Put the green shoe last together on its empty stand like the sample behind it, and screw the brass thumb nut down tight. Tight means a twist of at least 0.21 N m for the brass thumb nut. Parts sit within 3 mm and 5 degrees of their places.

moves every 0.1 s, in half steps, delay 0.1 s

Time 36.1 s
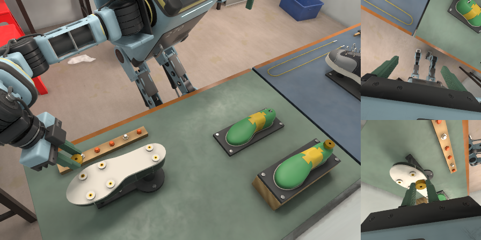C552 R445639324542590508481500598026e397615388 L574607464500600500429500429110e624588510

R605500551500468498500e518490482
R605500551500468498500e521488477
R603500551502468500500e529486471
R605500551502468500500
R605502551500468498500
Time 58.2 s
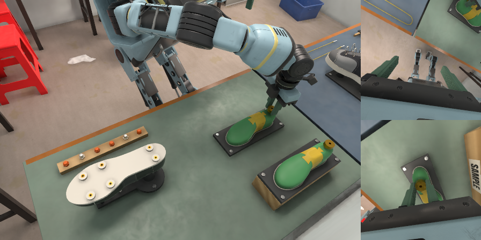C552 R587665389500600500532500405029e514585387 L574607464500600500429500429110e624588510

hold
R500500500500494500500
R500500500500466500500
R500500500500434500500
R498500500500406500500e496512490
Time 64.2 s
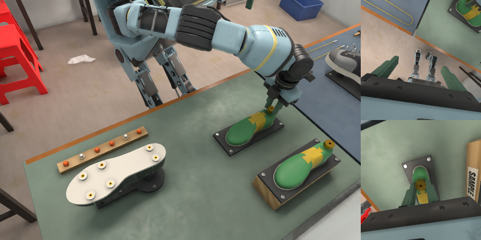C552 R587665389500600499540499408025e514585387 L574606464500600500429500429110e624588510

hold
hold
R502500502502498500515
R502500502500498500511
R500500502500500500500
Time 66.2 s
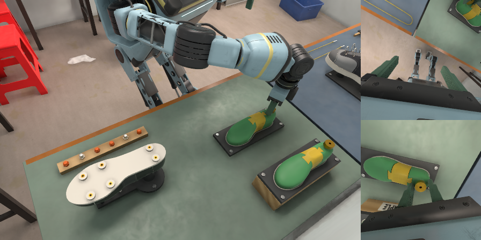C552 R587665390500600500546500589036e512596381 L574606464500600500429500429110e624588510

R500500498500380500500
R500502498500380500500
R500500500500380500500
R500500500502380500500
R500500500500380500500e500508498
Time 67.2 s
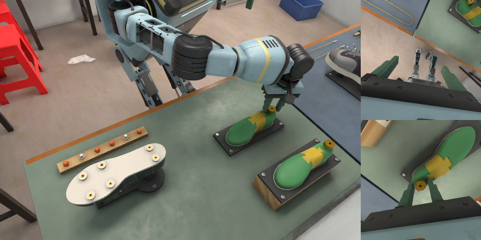C552 R587665390500600500400500494036e511602379 L574607464500600500429500429110e624588510

R500500500500388500500
R500500500500404500500
R500500500500432500464
R500500500500468500500
hold
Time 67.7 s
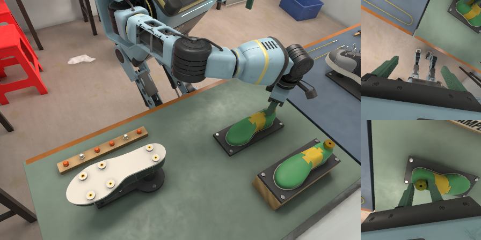C552 R587665390500600500454500411035e511604378 L574607464500600500429500429110e624588510

hold
R500500500500522502500
R500502500500562502500
R500502500500594500500
R500502500500612500500
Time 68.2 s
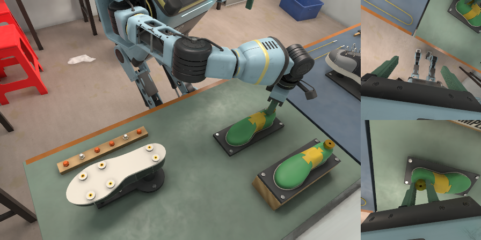C552 R587665390500600500439500420025e511603379 L574606464500600500429500429110e624588510

R500502500500618500500e500488502
R498502500500620500500
R498502500500622500500
R498502500500622500500
R498502500500620500500
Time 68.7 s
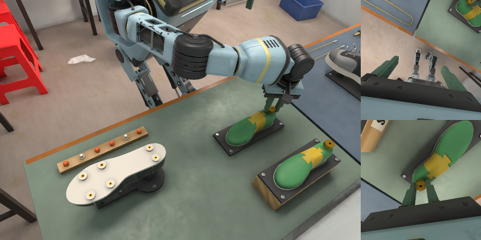C552 R588665390500600500400500504025e511601379 L574607464500600500429500429110e624588510

R496502500500620500500e502484504
R496502500500620500500
R496502500500620500500
R496502502500620502500
R496502502500620502500
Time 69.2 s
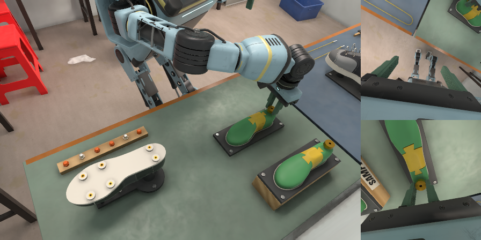C552 R588665389500600500459500591025e512598380 L574607464500600500429500429110e624588509

R496502502500620502500
R496502504500622502500e502480508
R496502504500620500500
R496502504500620500500
R496502504500616502500
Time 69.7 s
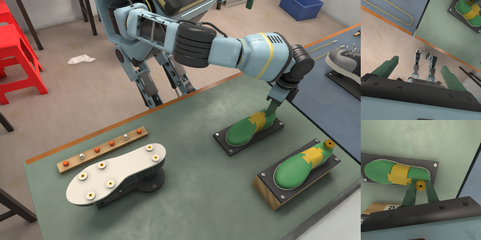C552 R588665389500600500564500577025e512594382 L574606464500600500429500429110e624588510

R496502504502608502500
R496502504502588500500
R496502504500564500500e500486506
R498502504500548500500
R498502504502542500500
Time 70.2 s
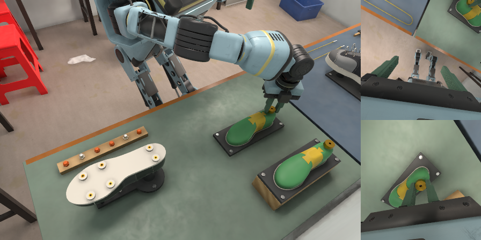C552 R587665389501600500600499494025e513591383 L574607464500600500429500429110e624588510

R498502504502532500500
R498500504502518502500
hold
hold
R498502504500502500520
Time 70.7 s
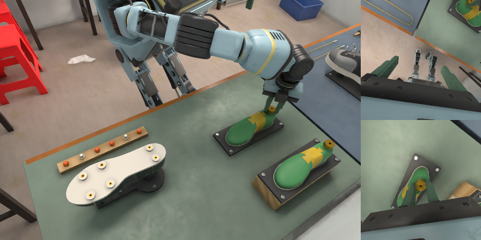C552 R587665389500600500595499468025e513590384 L574607464500600500429500429110e624588510

hold
R498500502
hold
R500496500500502500505
R500480500
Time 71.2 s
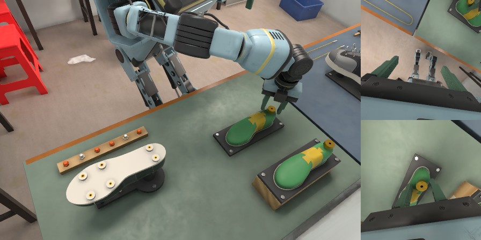C552 R587665389501600500595499468045e513590384 L574606464500600500429500429110e624588510

R498458504500500500513
R488432514
R471420525502500500513
R453426543
R439444556500500502510e454440499
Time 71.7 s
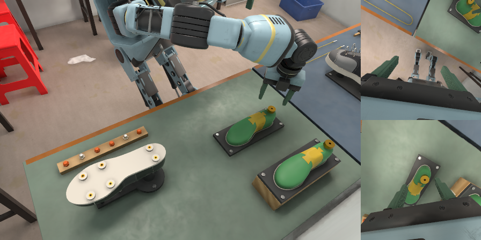C552 R584652392501600500594499467077e509582384 L574607464500600500429500429110e624588510

R436458562e454456495
R440466558500500502503e458476487
R457478541
R473484525
R488494514
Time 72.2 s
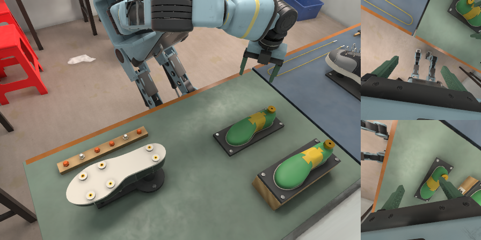C552 R569641406500600499594499467090e498572382 L574606464500600500429500429110e624588510

hold
hold
hold
hold
hold
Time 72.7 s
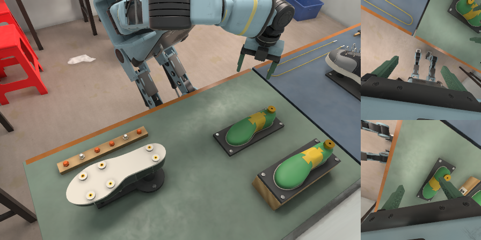C552 R568640408500600500594500467090e497571382 L574607464500600500429500429110e624588510

hold
hold
hold
hold
hold
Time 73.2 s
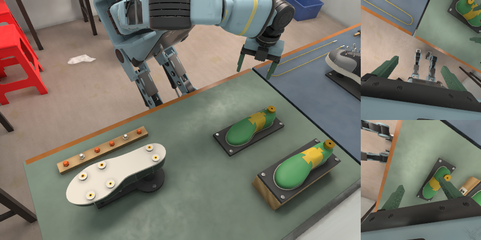C552 R568640408500600500594500467090e497571382 L574607464500600500429500429110e624588510

hold
hold
hold
hold
hold
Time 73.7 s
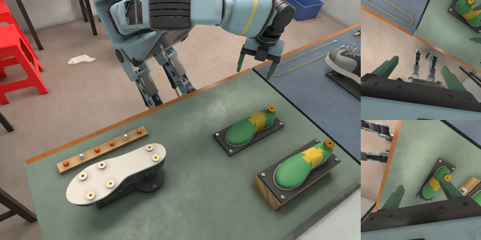C552 R568640408500600500594500467090e497571382 L574607464500600500429500429110e624588510

done
